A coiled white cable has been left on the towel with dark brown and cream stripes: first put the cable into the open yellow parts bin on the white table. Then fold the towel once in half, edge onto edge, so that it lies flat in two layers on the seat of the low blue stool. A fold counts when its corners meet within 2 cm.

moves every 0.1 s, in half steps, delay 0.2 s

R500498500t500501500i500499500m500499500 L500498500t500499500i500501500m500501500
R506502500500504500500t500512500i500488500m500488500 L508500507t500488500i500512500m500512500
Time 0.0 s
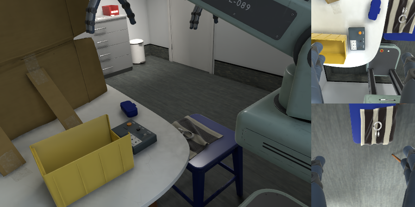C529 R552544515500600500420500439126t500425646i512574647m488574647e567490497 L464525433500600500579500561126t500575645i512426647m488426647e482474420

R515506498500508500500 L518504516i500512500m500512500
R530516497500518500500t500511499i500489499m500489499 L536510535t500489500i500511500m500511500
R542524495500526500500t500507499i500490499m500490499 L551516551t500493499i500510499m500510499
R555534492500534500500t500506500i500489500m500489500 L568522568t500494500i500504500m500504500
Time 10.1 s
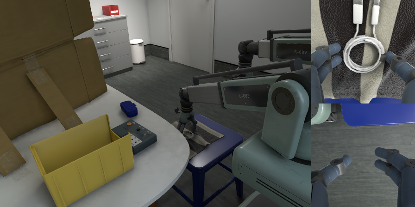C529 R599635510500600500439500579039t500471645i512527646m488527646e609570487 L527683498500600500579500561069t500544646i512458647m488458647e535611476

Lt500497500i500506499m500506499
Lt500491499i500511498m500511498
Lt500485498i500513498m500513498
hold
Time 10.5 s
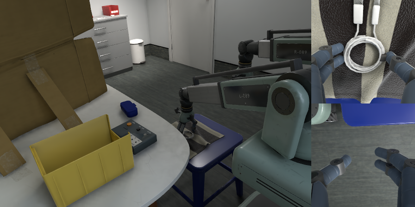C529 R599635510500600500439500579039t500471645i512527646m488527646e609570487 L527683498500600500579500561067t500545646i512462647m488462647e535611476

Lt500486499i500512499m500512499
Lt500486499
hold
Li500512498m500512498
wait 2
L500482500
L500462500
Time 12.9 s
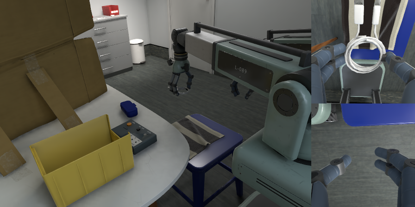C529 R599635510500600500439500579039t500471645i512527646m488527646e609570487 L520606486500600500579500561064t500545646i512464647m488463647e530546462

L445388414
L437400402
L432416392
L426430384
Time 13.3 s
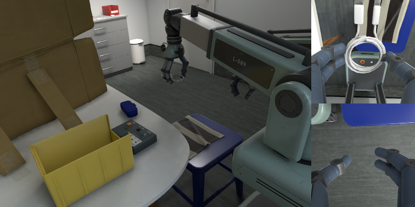C529 R599635510500600500439500579039t500471645i512527646m488527646e609570487 L512587473500600500579500561064t500545646i512464647m488463647e523531451

L423444379
L420456376
L420468373
L418480372
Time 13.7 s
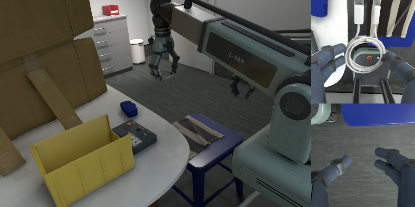C529 R599635510500600500439500579039t500471645i512527646m488527646e609570487 L500577454500600501579500561064t500545646i512464647m488463647e514523435

L417488371
L417494371
L417498371
L418500369
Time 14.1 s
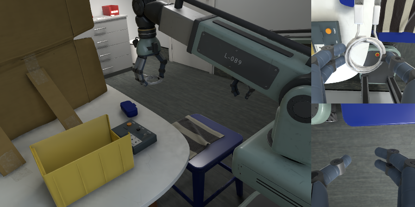C529 R599635509500600500439500579039t500471645i512527646m488527646e609570487 L487575434500600501579499561064t500545646i512464647m488463647e504521418

L418500369
L418502369
L417502371
L417502371
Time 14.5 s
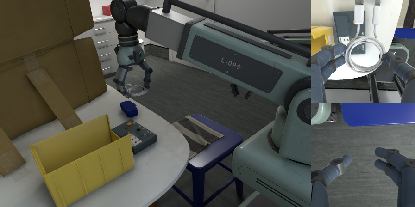C529 R599635509500600500439500579039t500471645i512527646m488527646e609570487 L474575413500600501579499561064t500545646i512464647m488463647e494521401

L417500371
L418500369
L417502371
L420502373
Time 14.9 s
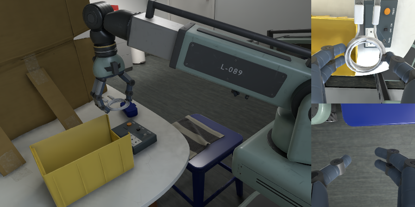C529 R599635509500600500439500579039t500471645i512527646m488527646e609570487 L460575393500600501579499561064t500545646i512464647m488463647e483522385

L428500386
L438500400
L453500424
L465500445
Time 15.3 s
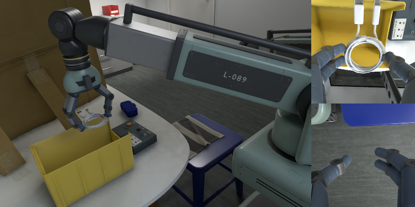C529 R599635509500600500439500579039t500471645i512527646m488527646e609570487 L449576374500600501579499561064t500545646i512464647m488463647e472522370

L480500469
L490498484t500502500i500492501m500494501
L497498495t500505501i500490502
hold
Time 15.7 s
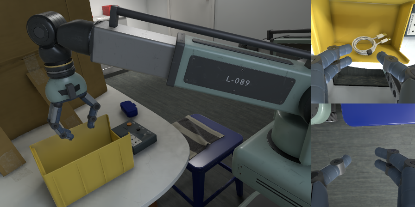C529 R599635509500600500439500579039t500471645i512527646m488527646e609570487 L444576367500600500579500561042t500532645i512473645m488473645e468522364

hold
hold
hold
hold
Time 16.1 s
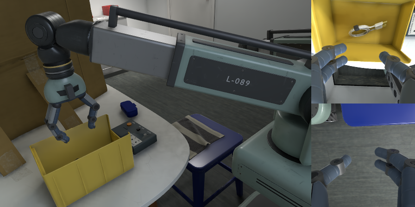C529 R599635509500600500439500579039t500471645i512527646m488527646e609570487 L444576367500600500579500561054t500536646i512465647m488465646e468522364

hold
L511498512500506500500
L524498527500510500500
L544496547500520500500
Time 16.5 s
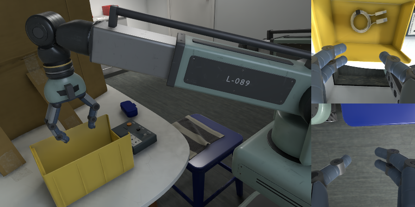C529 R599635509500600500439500579039t500471645i512527646m488527646e609570487 L444576367500600500580500560054t500536646i512465647m488465646e468522364

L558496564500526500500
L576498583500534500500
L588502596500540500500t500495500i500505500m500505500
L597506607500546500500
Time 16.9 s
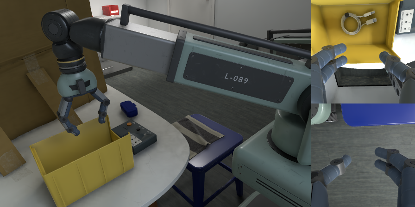C529 R599635509500600500439500579039t500471645i512527646m488527646e609570487 L452576376500600500587500550054t500536646i512465647m488465646e476522371

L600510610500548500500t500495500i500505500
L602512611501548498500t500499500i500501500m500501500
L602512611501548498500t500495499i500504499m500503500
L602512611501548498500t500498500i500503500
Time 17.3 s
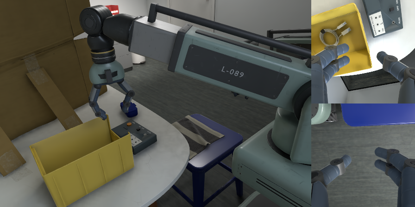C529 R599635509500600500439500579039t500471645i512527646m488527646e609570487 L468577393499600500596501526045t500532646i512469647m488469646e490524385

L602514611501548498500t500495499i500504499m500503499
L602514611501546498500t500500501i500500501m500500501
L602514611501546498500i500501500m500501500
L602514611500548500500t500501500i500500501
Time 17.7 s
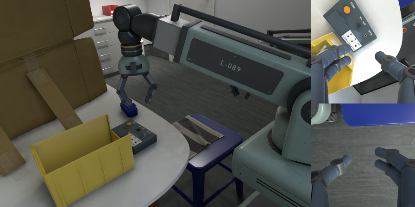C529 R599635509500600500439500579039t500471645i512527646m488527646e609570487 L484579411500600500600500501039t500528645i512472646m488472646e504526398

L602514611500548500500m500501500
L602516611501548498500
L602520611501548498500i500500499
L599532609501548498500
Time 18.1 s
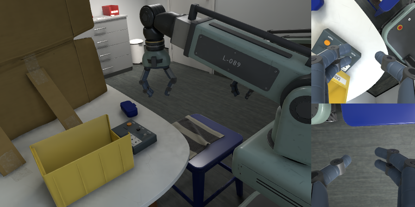C529 R599635509500600500439500579039t500471645i512527646m488527646e609570487 L499582428499600499597501475039t500529645i512472647m488472647e517528412

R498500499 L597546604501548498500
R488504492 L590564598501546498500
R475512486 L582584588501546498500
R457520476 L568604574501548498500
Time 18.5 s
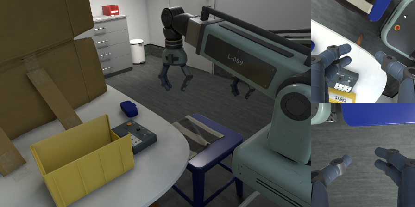C529 R599635509500600500439500579039t500471645i512527646m488527646e609570487 L515589445500600499587500450039t500529645i512472646m488472647e528533425

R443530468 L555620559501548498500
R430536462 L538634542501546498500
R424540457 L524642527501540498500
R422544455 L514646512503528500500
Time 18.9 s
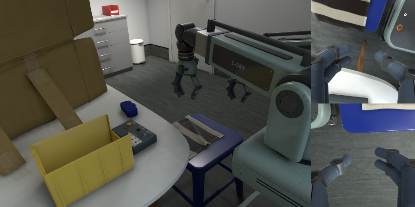C529 R591640505500600500439500579039t500471645i512527646m488527646e602573483 L524607456500600499571500430039t500529645i512472646m488472647e536547434

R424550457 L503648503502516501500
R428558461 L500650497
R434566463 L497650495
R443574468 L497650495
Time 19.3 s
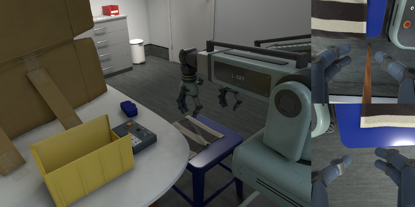C529 R579648498500600500439500579039t500471645i512527646m488527646e592579478 L526630458500600500562500421039t500529645i512472646m488472647e537566436

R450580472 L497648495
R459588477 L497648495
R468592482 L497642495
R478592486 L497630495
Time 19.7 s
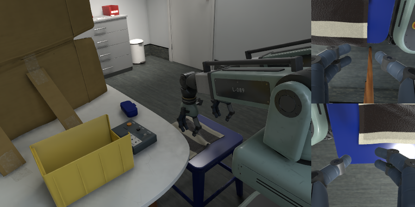C529 R570660493500600500439501579039t500471645i512527646m488527646e585590476 L525654457500600500562500421039t500529645i512472646m488472647e536585436

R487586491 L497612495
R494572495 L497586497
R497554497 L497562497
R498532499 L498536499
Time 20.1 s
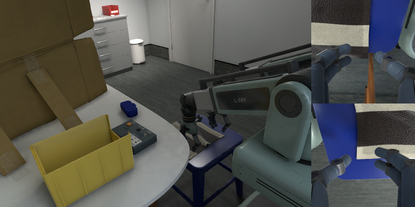C529 R567674492500600499439501579039t500471645i512527646m488527646e582602475 L525674456500600500562500421039t500529645i512472646m488472647e535601436

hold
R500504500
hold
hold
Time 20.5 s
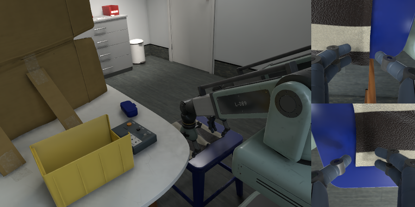C529 R567678491500600500439500579039t500471645i512527646m488527646e582605475 L524678456500600500562500421039t500529645i512472646m488472647e535605437

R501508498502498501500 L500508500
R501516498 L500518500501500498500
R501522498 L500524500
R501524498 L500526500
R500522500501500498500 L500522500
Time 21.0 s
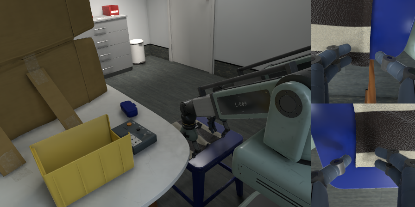C529 R567680491499600500438500579039t500471645i512527646m488527646e582607475 L525680456500600500562500421039t500529645i512472646m488472647e534607437

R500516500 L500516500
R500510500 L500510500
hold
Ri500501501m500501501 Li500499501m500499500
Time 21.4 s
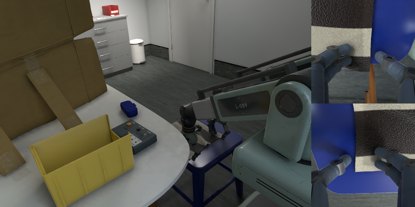C529 R567683491500600501438499579039t500471645i512527646m488527646e582609475 L524683456500600501562500421039t500529645i512472646m488473646e534609437

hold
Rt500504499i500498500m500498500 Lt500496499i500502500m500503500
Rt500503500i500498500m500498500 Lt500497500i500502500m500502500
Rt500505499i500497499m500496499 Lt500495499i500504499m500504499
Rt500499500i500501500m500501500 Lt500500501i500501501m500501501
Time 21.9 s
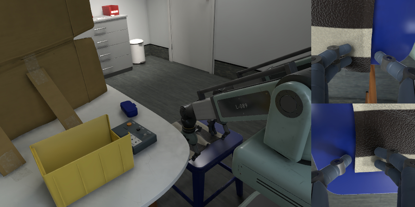C529 R567683491500600501438499578036t500473645i512526646m488526646e582609475 L524683456500600501562501421036t500526645i512473646m488474646e534610437

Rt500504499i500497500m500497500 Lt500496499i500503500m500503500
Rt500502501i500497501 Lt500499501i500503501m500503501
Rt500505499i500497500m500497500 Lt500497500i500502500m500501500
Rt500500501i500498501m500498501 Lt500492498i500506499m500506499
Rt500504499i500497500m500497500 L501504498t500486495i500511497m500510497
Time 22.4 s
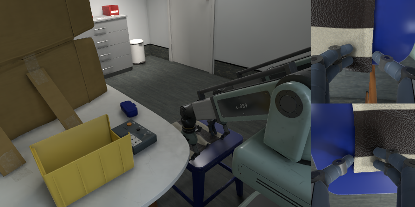C529 R567683491500600501438499579030t500477645i512524646m488524646e582610475 L524683456500600501562501421030t500523645i512476646m488476646e534610437

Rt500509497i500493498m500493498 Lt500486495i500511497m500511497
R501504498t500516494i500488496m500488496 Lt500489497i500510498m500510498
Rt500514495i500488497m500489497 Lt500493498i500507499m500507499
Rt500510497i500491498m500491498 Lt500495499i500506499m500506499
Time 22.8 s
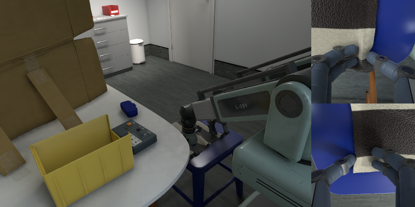C529 R567684491500600501438499579019t500483643i512520645m488519645e582610475 L524684456500600501562501421007t500510641i512486644m488486643e534610437

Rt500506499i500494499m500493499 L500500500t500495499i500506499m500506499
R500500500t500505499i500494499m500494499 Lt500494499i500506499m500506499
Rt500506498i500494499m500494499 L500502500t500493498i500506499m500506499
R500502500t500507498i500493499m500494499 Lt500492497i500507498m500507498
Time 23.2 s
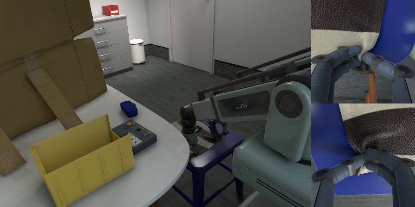C529 R568684491500600501438499579000t500493641i512511643m488510643e582610475 L524684456500600501562500421000t500507641i512490644m488490644e534610437

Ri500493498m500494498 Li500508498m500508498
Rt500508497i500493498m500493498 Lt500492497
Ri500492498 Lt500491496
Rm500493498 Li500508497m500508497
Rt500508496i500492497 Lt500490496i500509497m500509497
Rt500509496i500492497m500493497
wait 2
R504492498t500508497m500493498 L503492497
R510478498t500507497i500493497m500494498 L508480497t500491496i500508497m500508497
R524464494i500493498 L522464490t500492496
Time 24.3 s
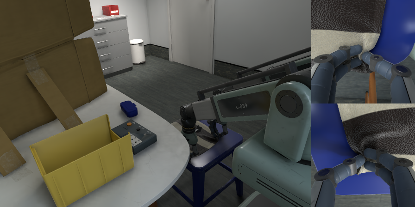C529 R568684491500600501438499579000t500494642i512509645m488508644e582610475 L524684456500600501562501421000t500506643i512491645m488491645e534610437

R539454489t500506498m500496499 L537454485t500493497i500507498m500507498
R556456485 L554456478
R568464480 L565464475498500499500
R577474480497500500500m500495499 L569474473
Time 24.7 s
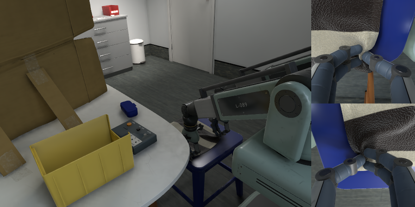C529 R571679490500600501438499579000t500495642i512509645m488507644e587604473 L528679455500600501562500421000t500507643i512491645m488491645e539604434

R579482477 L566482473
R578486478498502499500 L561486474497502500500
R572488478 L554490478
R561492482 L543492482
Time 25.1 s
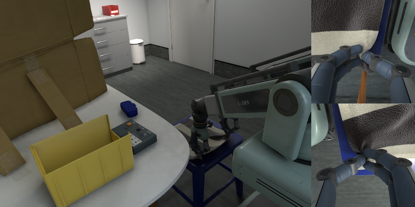C529 R583675487500600500438500579000t500495643i512509645m488506645e598601469 L539675451500600500562500421000t500507643i512491646m488491646e547601430

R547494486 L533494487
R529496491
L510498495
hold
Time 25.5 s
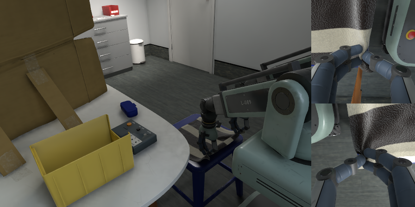C529 R593673484500600500439500579000t500495643i512509645m488506645e605599466 L546673448500600499561499421000t500507643i512491646m488491646e553600428

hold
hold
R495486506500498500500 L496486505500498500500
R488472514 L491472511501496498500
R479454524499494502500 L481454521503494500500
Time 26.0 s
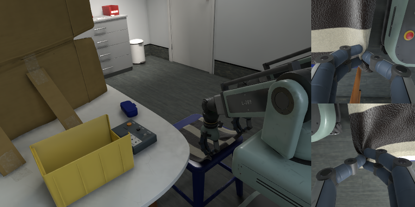C529 R594673484500600500439500579000t500495642i512509645m488506645e605599466 L546673447500600499561499421000t500507643i512491646m488491646e553599427

R471442533499492502500 L472442532503492500500
R463438545500492500500 L464438541502492501500
R455440554500492500500 L456438550502492501500
R447450563t500505498i500494498 L451448556
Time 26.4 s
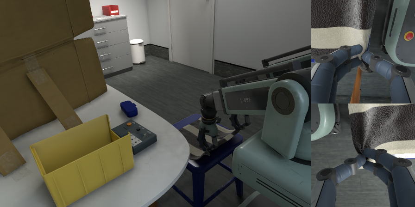C529 R591666488500600499436500577000t500496642i512509645m488506645e602593470 L543666451500600500564500423000t500507643i512491646m488491646e550593430

R442460566i500496499 L447460560
R438474571t500504499i500496499m500497499 L446474564
R438484571t500497504i500500502m500500502 L445484566
R454492553m500499502 L458492548
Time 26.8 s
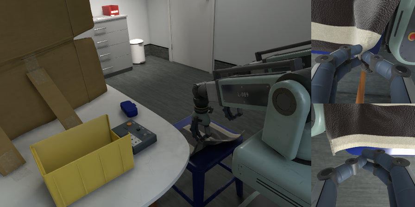C529 R583659497500600499434501575000t500497642i512506644m488505644e594588480 L536659459500600500566500425000t500507643i512491646m488491646e543588439

Ri500498501 L475496529
R491498511t500502499i500498499m500498499
Rt500507497i500495498m500495498
Rt500503499i500498499m500498499
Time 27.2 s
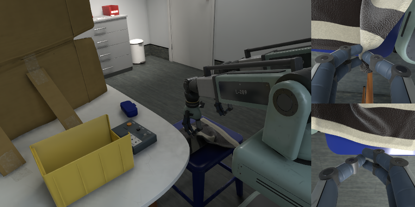C529 R576658505500600499434501575000t500495645i512506646m488505647e589588486 L530658467500600500566500425000t500507643i512491646m488491646e539588445

Rm500498499
hold
R501502493500502500500t500498500i500502500m500501500
R502504486500506500500t500487501i500512501m500512501
R504510474500512500500t500482500i500515500m500518500
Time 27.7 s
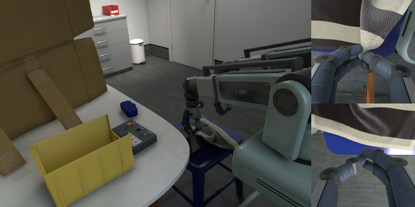C529 R576658505500600499434500575000t500496645i512506646m488505646e589588486 L529657467500600501566500425000t500507643i512491646m488491646e539588445

R506514466500516500500t500478500i500520500m500520500
R509518457500520500500m500515500
R510522450500522500500t500491500
R509524441500526500500
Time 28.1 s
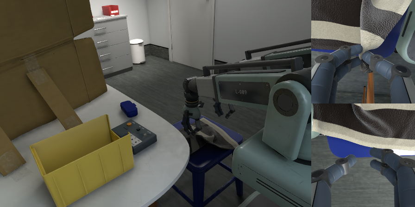C529 R576660501500600499440500580033t500474645i512524646m488524647e590590482 L529657467500600501566500425000t500507643i512491646m488491646e539588445

R511528433500530500500
R514532427500534500500
R514534424500536500500
R513536421500536500500
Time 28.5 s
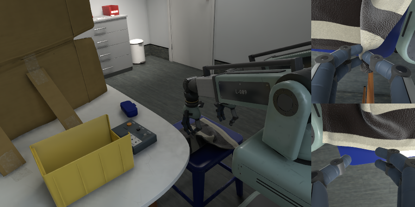C529 R578664491500600500453500588040t500471645i512528646m488528647e592593473 L529657467500600501566500425000t500507643i512491646m488491646e539588445

R513536421500536500500
R512538428500532500500
R512542436500526500500
R510546450
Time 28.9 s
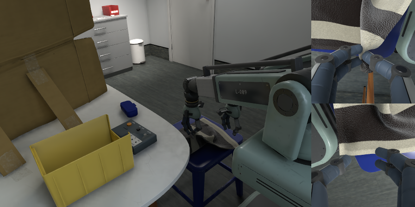C529 R580670479500600500471500596040t500471645i512528646m488528647e595597462 L529657467500600501566501425000t500507643i512491646m488491646e539588445

R508552464500508500500
R506550478500504500500
R503546487
R501536493
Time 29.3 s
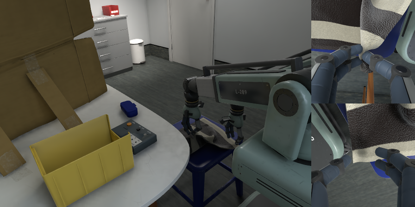C529 R582678472500600500478500598040t500471645i512528646m488528647e596603456 L529657467500600501566501425000t500507643i512491646m488491646e539588445

R500526497
R499516502
R498508506
R495504512
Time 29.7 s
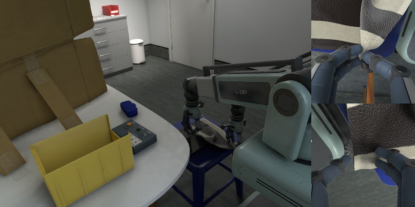C529 R582683471500600500479500598040t500471645i512528646m488528647e595607456 L529657467500600501566501425000t500507643i512491646m488491646e539588445

R493502517i500501501m500501500
R489502525
R488502532
R487502533m500503501
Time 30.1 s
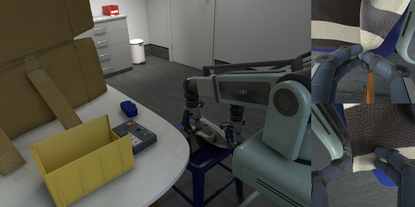C529 R581683473500600500479499598038t500471645i512526646m488526646e595607458 L529657467500600501566501425000t500507643i512491646m488491646e539588445

R488502535i500503501m500504501
R488502532i500504501
R489502528
R491502522i500505501m500504501
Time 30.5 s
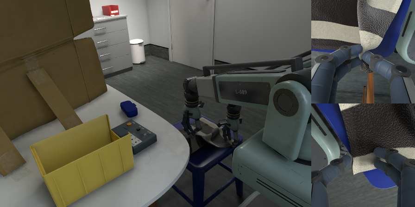C529 R579683478500600500479500598038t500471645i512526646m488526646e592608463 L529657467500600501566501425000t500507643i512491646m488491646e539588445

R494502516
R495502512m500504501
Ri500504502
Rm500504502
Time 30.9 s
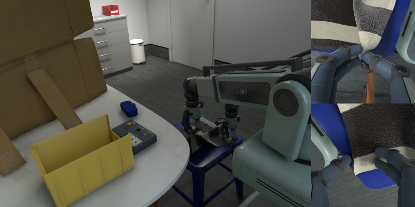C529 R578683481500600500479500598039t500471645i512528646m488528646e591608465 L529657467500600501566501425000t500507643i512491646m488491646e539588445

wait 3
Rt500501500i500499500m500499500
Rt500505499i500495499m500495499
Rt500501500i500498500m500498500
Rt500505499i500495499m500495499
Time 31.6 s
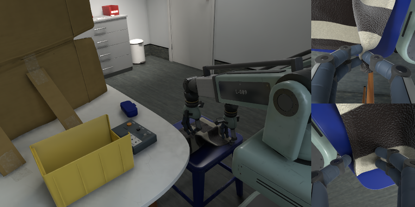C529 R577683482500600501479499598038t500472645i512527647m488527647e591608465 L529657467500600501566501425000t500507643i512491646m488491646e539588445

Rt500508498i500492498m500492498
hold
Rt500509497i500492498m500492498
Rt500508498i500493499m500493499
